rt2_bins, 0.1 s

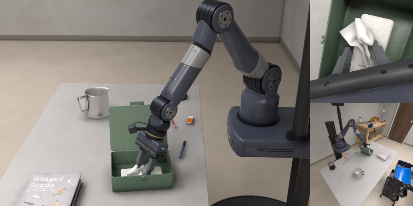R 484 327 38, 30 24 -92, 63 -77 1, 44. Camera 368 1576 887, 5 -90 -43, -100 -6 -1

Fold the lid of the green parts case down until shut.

0 128 128 132 128 128 128 153
